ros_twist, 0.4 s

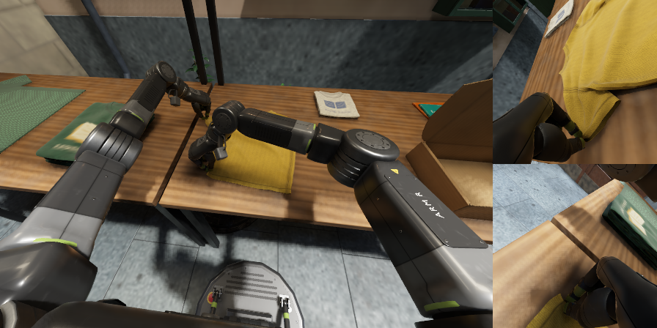R 446 189 836, 0 -4 -100, -12 99 -4, 0, tips 16 37 125, 18 51 125, 7 45 63, -10 43 56, -22 42 51. L 707 265 850, 12 7 -99, -47 88 0, 0, tips 14 -39 125, 16 -53 126, 6 -45 63, -10 -43 56, -22 -42 51. Base. Camera 132 11 1293, 60 8 -79, 11 -99 -1

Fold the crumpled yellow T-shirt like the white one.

right_twist: {linear: {x: -0.016, y: 0.004, z: 0.030}, angular: {x: 0.07, y: 0.01, z: -0.09}}
right_gripper: {position: 0.000}
right_thumb: {thumb_x: 0.000, thumb_y: 0.003, thumb_z: -0.002}
right_index: {index_x: 0.001, index_y: -0.002, index_z: -0.002}
right_middle: {middle_x: 0.000, middle_y: 0.000, middle_z: 0.000}
right_ring: {ring_x: 0.000, ring_y: 0.000, ring_z: 0.000}
right_little: {little_x: 0.000, little_y: 0.000, little_z: 0.000}
left_twist: {linear: {x: 0.000, y: 0.000, z: 0.000}, angular: {x: 0.00, y: 0.00, z: 0.00}}
left_gripper: {position: 0.000}
left_thumb: {thumb_x: 0.000, thumb_y: 0.000, thumb_z: 0.000}
left_index: {index_x: 0.000, index_y: 0.000, index_z: 0.000}
left_middle: {middle_x: 0.000, middle_y: 0.000, middle_z: 0.000}
left_ring: {ring_x: 0.000, ring_y: 0.000, ring_z: 0.000}
left_little: {little_x: 0.000, little_y: 0.000, little_z: 0.000}
cmd_vel: {linear: {x: 0.000, y: 0.000}, angular: {z: 0.000}}
